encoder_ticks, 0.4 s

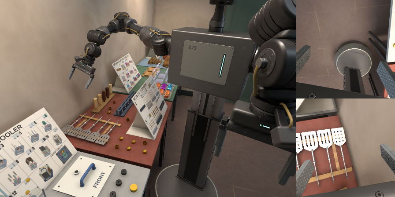R joints 57 114 -73 120 -44 -12 77, 332 -664 321, 49 -20 -85, 24 -90 36, 110. L joints 129 21 -128 84 -72 38 147, 581 252 465, 0 0 -100, 0 -100 0, 110. Torso joints 835. Camera 917 219 747, -74 -48 -47, -56 83 3
2692,3343,1217,3410,1550,1909,2923,110,3516,2288,587,3009,1231,2479,3722,110,835

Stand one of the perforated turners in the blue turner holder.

2691,3318,1145,3379,1623,1890,2888,70,3515,2285,587,3006,1231,2480,3721,110,835
